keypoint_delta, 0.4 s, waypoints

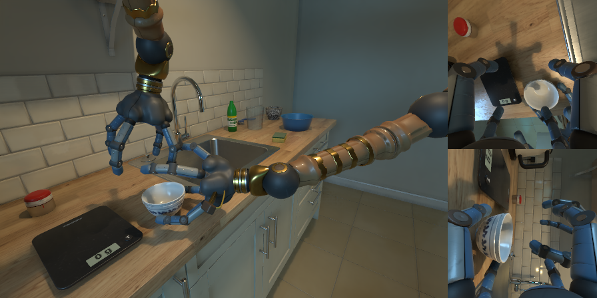R -156 258 488, -97 8 23, 10 -72 69, 170, tips 0 -96 179, 94 0 179, 0 94 179, -94 0 179. L -237 203 521, -29 96 -4, 22 11 97, 145, tips 0 85 179, 79 0 179, 0 -79 179, -79 0 179. Camera 1271, -2 34 94, 100 5 0

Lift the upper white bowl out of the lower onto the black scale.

R490501502503492508499510492t500508500i492500500m500492500r508500500 L501512490517500489522512516t500494500i493500500m500507500r507500500
